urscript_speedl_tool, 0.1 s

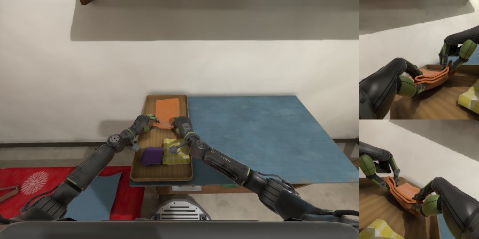R -27 582 426, -37 75 55, -18 -64 75, 2, tips 15 34 126, 26 49 125, 8 52 126, -11 43 56, -22 42 51. L -127 583 433, 56 69 45, -27 67 -69, 5, tips 15 -37 124, 24 -57 125, 6 -57 125, -10 -43 56, -22 -41 51. Base. Head 0 51. Camera 1412, 0 78 62, 100 0 0

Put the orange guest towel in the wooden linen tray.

speedl(in_tool([0.000, -0.004, -0.001, -0.03, -0.01, -0.01]), a=5) # right
rq_move(255) # right
set_thumb([0.000, 0.000, 0.000]) # right
set_index([0.000, 0.000, 0.000]) # right
set_middle([0.000, 0.000, 0.000]) # right
set_ring([0.000, 0.000, 0.000]) # right
set_little([0.000, 0.000, 0.000]) # right
speedl(in_tool([0.003, 0.004, 0.001, 0.03, -0.01, 0.02]), a=5) # left
rq_move(255) # left
set_thumb([0.000, 0.000, 0.000]) # left
set_index([0.000, 0.000, 0.000]) # left
set_middle([0.000, 0.000, 0.000]) # left
set_ring([0.000, 0.000, 0.000]) # left
set_little([0.000, 0.000, 0.000]) # left
set_base([0.000, 0.000, 0.00])
set_head([0.00, 0.00])
